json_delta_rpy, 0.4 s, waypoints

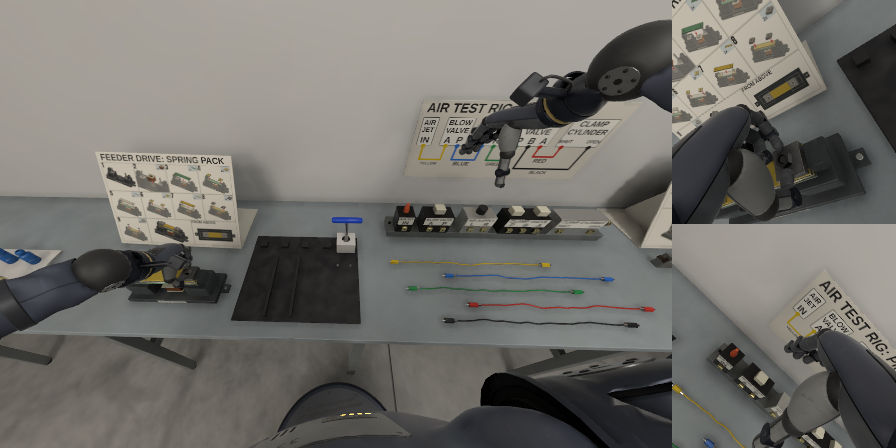R 467 -380 358, 0 0 -100, 100 0 0, 96, tips 15 -12 123, 21 106 124, 4 106 125, -13 107 122, -28 104 102. L 491 322 89, 0 0 -100, -100 4 0, 13, tips 17 -27 106, 17 -67 108, 7 -43 74, -10 -40 66, -22 -39 59. Base. Camera 127 -13 621, 65 -12 -75, -18 -98 0

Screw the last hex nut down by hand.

{"right": {"position": {"x": 0.3, "y": -0.3, "z": -0.3}, "thumb": {"thumb_x": 0.0, "thumb_y": 0.1, "thumb_z": 0.0}}, "left": {"position": {"x": 0.3, "y": 0.0, "z": -0.2}, "rotation": {"roll": 0.2, "pitch": -0.3, "yaw": 46.7}, "thumb": {"thumb_x": 0.1, "thumb_y": -0.6, "thumb_z": 0.7}, "index": {"index_x": 0.3, "index_y": 0.6, "index_z": 0.0}, "middle": {"middle_x": 0.0, "middle_y": -0.1, "middle_z": 0.2}, "ring": {"ring_x": 0.0, "ring_y": 0.0, "ring_z": 0.1}, "little": {"little_x": 0.2, "little_y": 0.0, "little_z": 0.0}}, "base": {"forward": 0.0, "left": 0.1, "turn_left": 0.0}}
